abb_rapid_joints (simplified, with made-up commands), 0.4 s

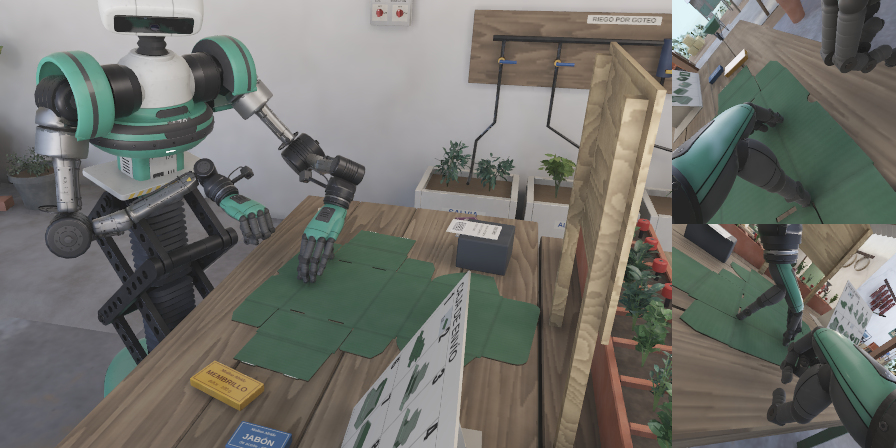R joints 10 17 -60 126 -41 -82 58, 382 21 818, 38 1 -93, 93 1 38, 7, tips 16 17 107, 20 36 94, 6 44 74, -10 41 66, -22 39 59. L joints 40 24 -34 90 65 -78 -48, 508 62 796, 1 -2 -100, -17 98 -2, 96, tips 15 12 123, 21 -106 124, 4 -109 125, -13 -107 122, -28 -104 102. Torso joints 231. Base. Camera 1289 -780 1406, -60 69 -41, 76 65 0
T_ROB_R: MoveAbsJ [10.2,16.6,-60.3,126.2,-40.8,-81.6,57.9], v10, fine, tool0;
T_ROB_R: g_MoveTo 7.3;
T_ROB_R: Set_thumb [16.2,17.4,106.6];
T_ROB_R: Set_index [20.3,35.7,93.8];
T_ROB_R: Set_middle [6.0,43.7,74.2];
T_ROB_R: Set_ring [-9.8,40.5,66.2];
T_ROB_R: Set_little [-21.5,38.9,59.5];
T_ROB_L: MoveAbsJ [40.5,24.0,-33.9,89.6,65.1,-78.3,-47.9], v10, fine, tool0;
T_ROB_L: g_MoveTo 96.0;
T_ROB_L: Set_thumb [15.4,12.3,123.0];
T_ROB_L: Set_index [21.1,-105.7,124.2];
T_ROB_L: Set_middle [4.0,-108.6,125.2];
T_ROB_L: Set_ring [-12.5,-106.9,121.5];
T_ROB_L: Set_little [-28.1,-104.4,102.2];
Set_torso [231.0];
Set_base [0.0,0.0,0.0];

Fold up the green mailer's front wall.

T_ROB_R: g_MoveTo 13.7;
T_ROB_R: Set_thumb [15.7,17.4,106.6];
T_ROB_R: Set_index [20.4,50.0,107.9];
T_ROB_R: Set_middle [6.0,43.7,74.3];
T_ROB_R: Set_ring [-9.8,40.6,66.3];
T_ROB_R: Set_little [-20.9,39.3,59.2];
T_ROB_L: MoveAbsJ [40.5,24.0,-33.9,89.5,65.0,-78.4,-48.0], v10, fine, tool0;
T_ROB_L: g_MoveTo 95.6;
T_ROB_L: Set_thumb [15.3,11.7,122.6];
T_ROB_L: Set_middle [4.0,-107.4,125.2];
Set_base [-0.1,0.3,0.0];
